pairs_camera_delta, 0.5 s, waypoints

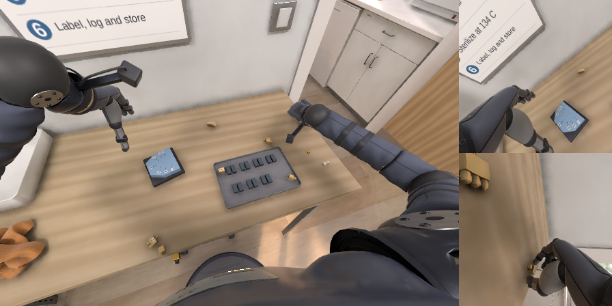R 300 -136 760, 53 18 83, -54 -69 49, 13, tips 14 27 124, 15 67 125, 6 44 75, -10 40 66, -22 39 60. L -243 -61 426, 0 58 81, 26 79 -56, 96, tips 15 12 123, 21 -106 124, 4 -106 125, -13 -107 122, -28 -104 102. Base. Camera 552, 0 -58 -81

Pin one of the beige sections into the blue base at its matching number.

R: position x=+0 y=+0 z=+1 grip=-11 thumb thumb_x=+0 thumb_y=+8 thumb_z=+0 index index_x=+0 index_y=-7 index_z=+0 middle middle_x=+0 middle_y=+0 middle_z=+0 little little_x=+0 little_y=+0 little_z=+0 | L: position x=+0 y=+0 z=+0 | base forward=+0 left=+0 turn_left=+0.0
